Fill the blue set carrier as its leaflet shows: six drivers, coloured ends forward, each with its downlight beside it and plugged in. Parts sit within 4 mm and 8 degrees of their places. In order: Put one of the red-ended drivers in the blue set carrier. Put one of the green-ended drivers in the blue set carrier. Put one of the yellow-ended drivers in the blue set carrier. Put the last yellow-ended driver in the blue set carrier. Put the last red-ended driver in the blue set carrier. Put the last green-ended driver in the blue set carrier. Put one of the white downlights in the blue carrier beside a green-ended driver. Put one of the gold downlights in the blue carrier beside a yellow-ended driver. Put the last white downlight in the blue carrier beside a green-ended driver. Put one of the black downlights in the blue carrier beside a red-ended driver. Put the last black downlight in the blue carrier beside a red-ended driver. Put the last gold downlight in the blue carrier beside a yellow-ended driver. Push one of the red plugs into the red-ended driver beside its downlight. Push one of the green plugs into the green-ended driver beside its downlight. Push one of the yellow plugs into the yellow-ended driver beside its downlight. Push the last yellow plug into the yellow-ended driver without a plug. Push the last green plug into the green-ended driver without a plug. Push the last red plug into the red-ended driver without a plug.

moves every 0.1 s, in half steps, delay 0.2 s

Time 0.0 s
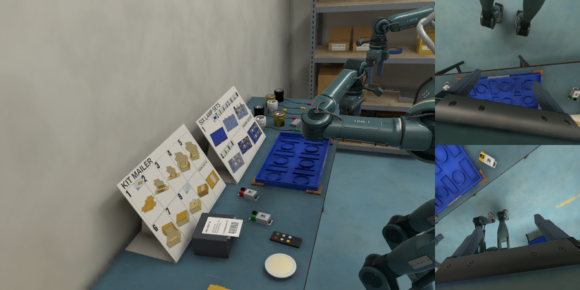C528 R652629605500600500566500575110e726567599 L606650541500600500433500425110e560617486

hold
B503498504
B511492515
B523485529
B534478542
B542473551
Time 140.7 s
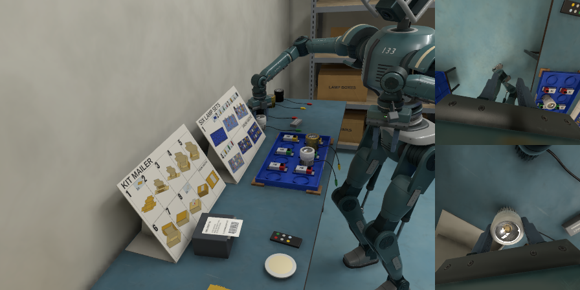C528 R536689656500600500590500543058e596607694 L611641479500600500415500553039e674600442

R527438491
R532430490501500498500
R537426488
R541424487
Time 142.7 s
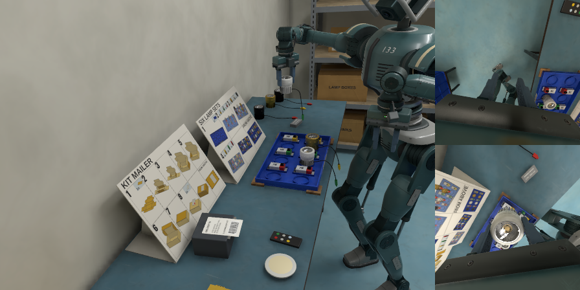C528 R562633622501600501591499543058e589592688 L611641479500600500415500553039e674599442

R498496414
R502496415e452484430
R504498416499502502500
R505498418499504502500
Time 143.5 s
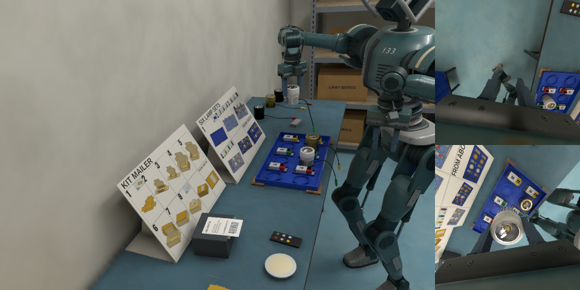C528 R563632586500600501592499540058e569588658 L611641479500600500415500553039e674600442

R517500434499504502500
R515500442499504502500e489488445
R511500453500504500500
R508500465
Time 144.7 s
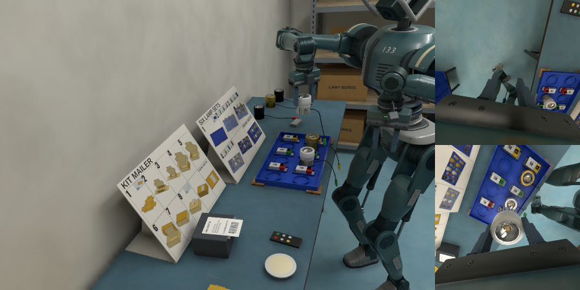C528 R569632564500600501594500535058e565586639 L611641479500600500415500553039e675599442

hold
hold
hold
hold
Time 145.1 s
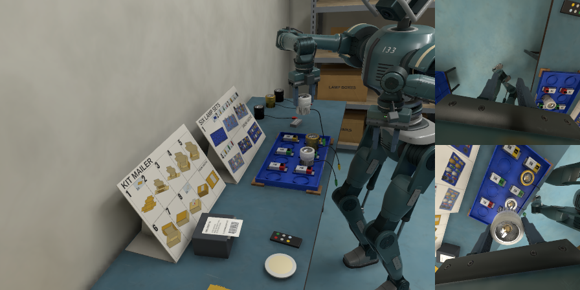C528 R569632564500600501594500535058e565586639 L611641479500600500415500553039e675599442

hold
R498502501
R495506503
R491514504
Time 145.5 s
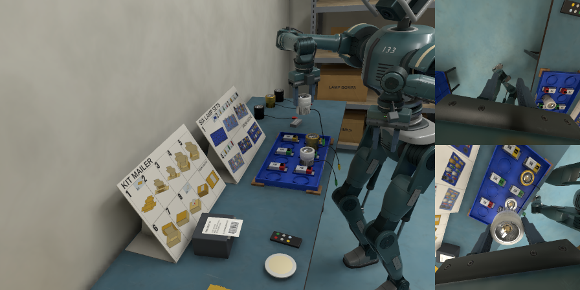C528 R569632564500600501594500535058e565586639 L611641479500600500415500553039e675599442

R488520505500502500500
R486526506
R486530506500502500500
R486534506
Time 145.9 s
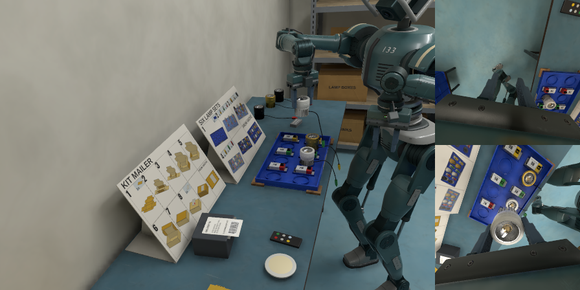C528 R567636565500600501594500535058e565588640 L611641479500600500415500553039e675599442

R486536506
R481534507
R479534508
R474532511
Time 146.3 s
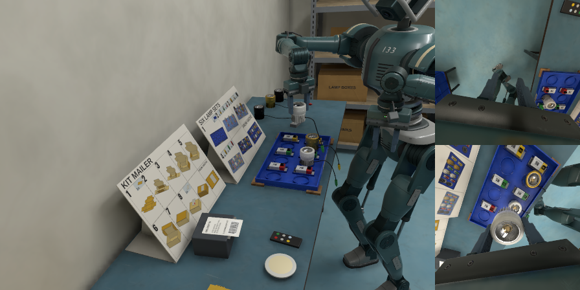C528 R563643566500600501594499534058e565592641 L611641479500600500415500553039e675599442

R471532513
R471532513
R474534511
R474534511
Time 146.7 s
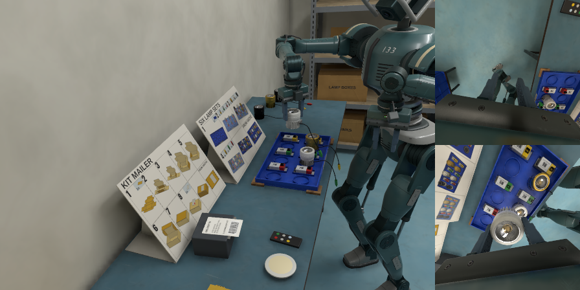C528 R558650569500600501594499534058e565596643 L611641479500600500415500553039e675599442

R474532511
R476536512
R478536510
R479538508
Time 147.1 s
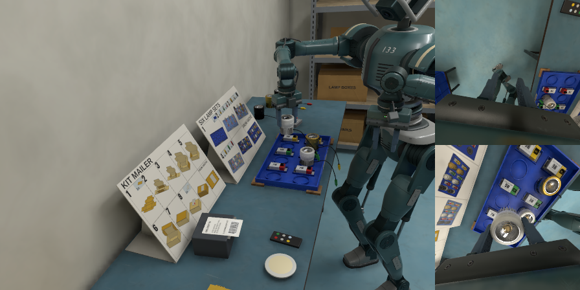C528 R552658571500600501594499534058e565600645 L611641479500600500415500553039e675599442

R481538507
R483540508
R486542506
R491542504
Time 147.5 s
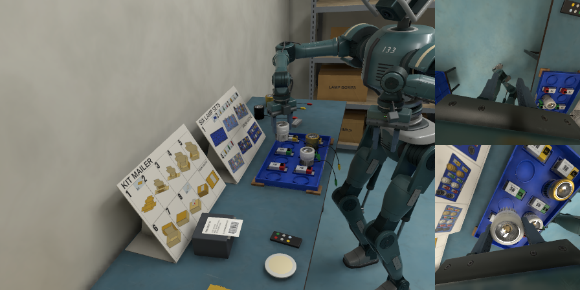C528 R548666573500600501594499534058e565604645 L611641479500600500415500553039e675599442

R496540501
R500538500
R504538499
R507536498
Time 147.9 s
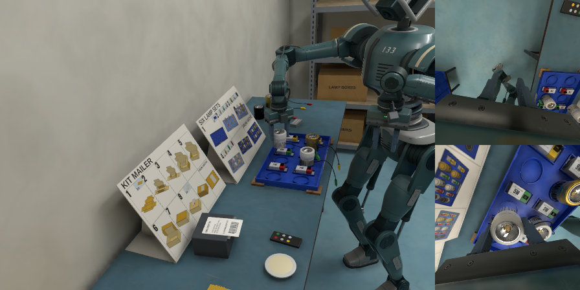C528 R546674574500600501594499534058e566607645 L611641479500600500415500553039e675599442

R505532497
R505526497
R502520499
R502514501
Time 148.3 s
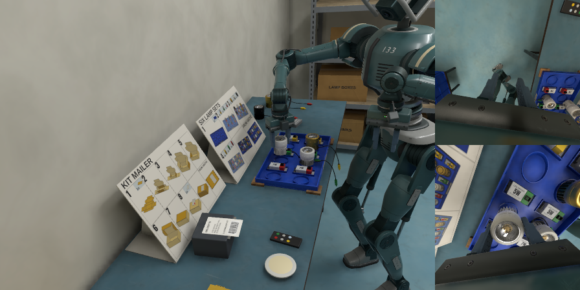C528 R547682573500600501594500534058e566612644 L611641479500600500415500553039e675599442

R500508500
hold
hold
hold
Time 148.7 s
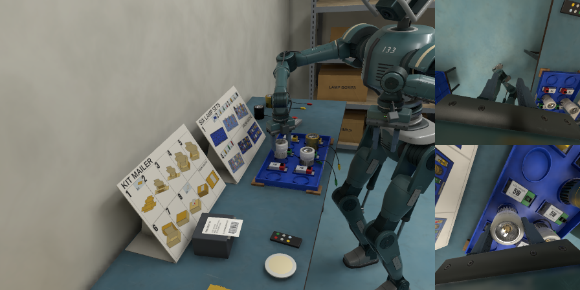C528 R547685573500600501594500534058e566613644 L611641479500600500415500553039e675599442

R500500500
hold
hold
hold
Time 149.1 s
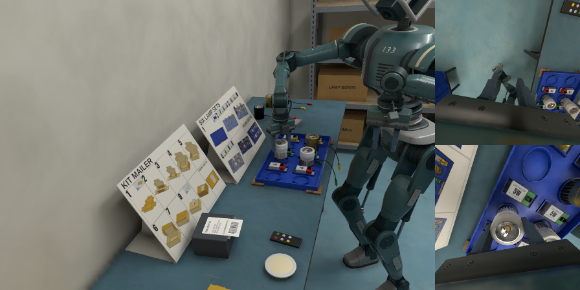C528 R547685573500600501594500534058e566613644 L611641479500600500415500553039e675599442

hold
hold
hold
hold
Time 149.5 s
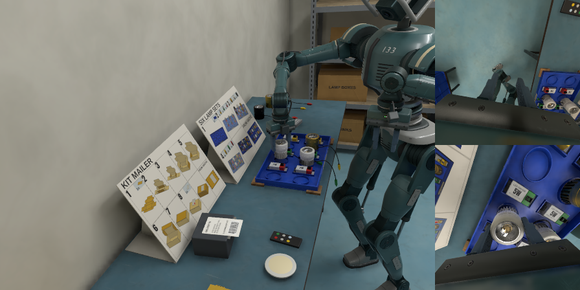C528 R547685573500600501594500534058e566613643 L611641479500600500415500553039e675599442

hold
hold
hold
hold
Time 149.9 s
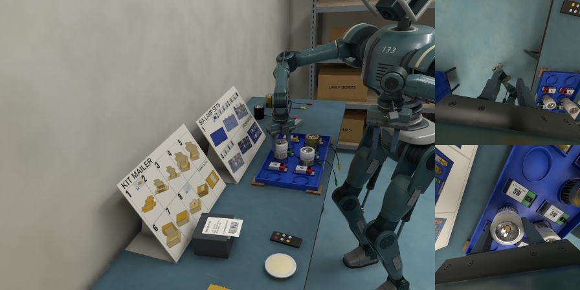C528 R547685573500600501594500534058e566613643 L611641479500600500415500553039e675599442

hold
hold
hold
R502496501
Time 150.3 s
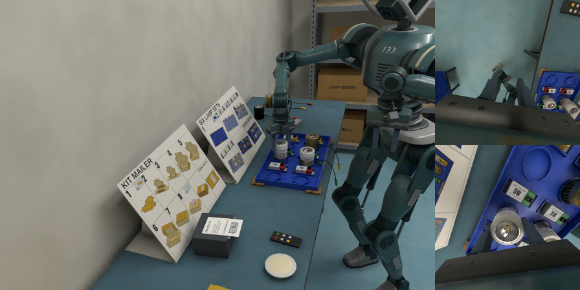C528 R547685573500600501594500534058e566613643 L611641479500600500415500553039e675599442

R502492501
R504486501
R506480502
R508472502e498480508
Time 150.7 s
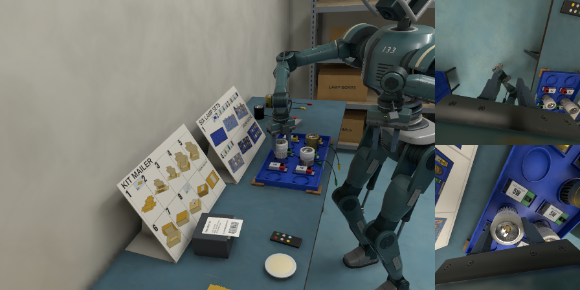C528 R548684573500600501594500534058e566612644 L611641479500600500415500553039e675599442

R510466503
R514460502
R516456501
R521454500
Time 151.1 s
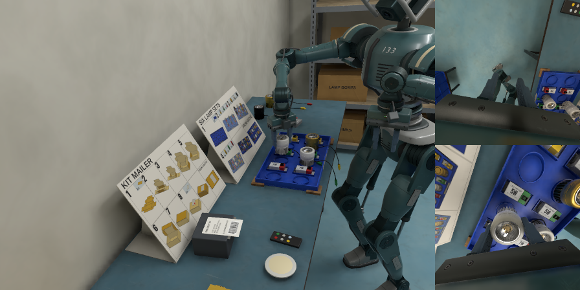C528 R550678574500600501594500534058e566608646 L611641479500600500415500553039e675599442

R525454499
R526456497
R528456496
R528456496
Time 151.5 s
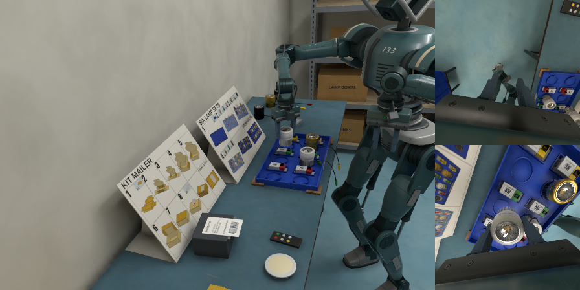C528 R554668574500600501594500534058e566603647 L611641479500600500415500553039e675599442

R529454494
R529454494500502500500
R527454493
R525454493500502500500
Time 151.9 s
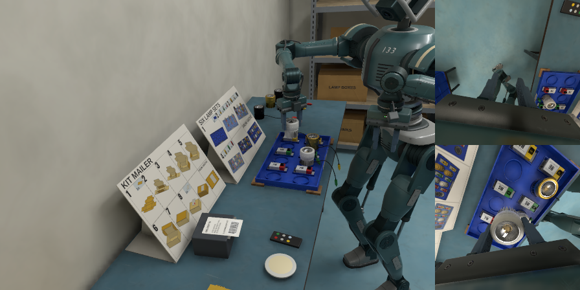C528 R559660573500600501594500534058e566600647 L611641479500600500415500553039e674599442

R521452492
R513452489
R510454488500502500500
R504454487
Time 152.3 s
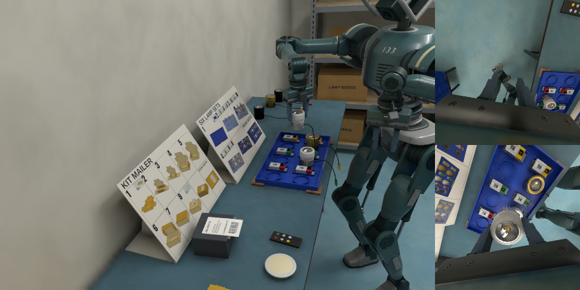C528 R565649571500600501595500533058e565594646 L611641479500600500415500553039e674599442

R499458487
R496462486
R495468488
R495474490e501480490
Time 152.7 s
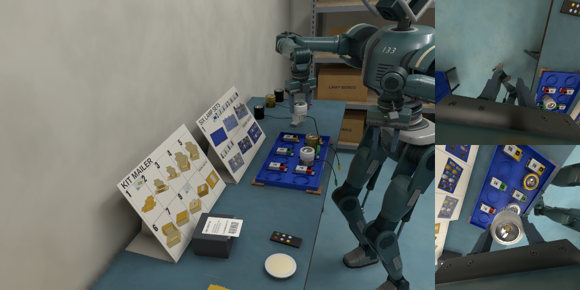C528 R566641568500600501595500532058e565591643 L611641479500600500415500553039e674599442

R496480493
R495486494
R497492497
hold
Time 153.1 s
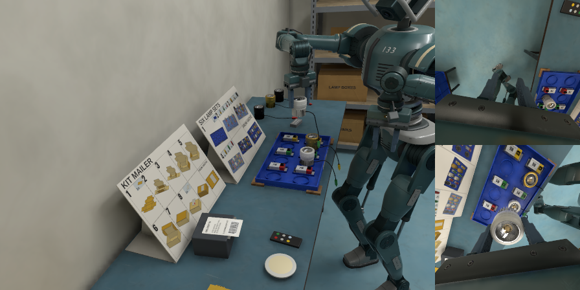C528 R565635566500600501595500532058e565587641 L611641479500600500415500553039e675599442

R501498498
hold
R500498500
hold
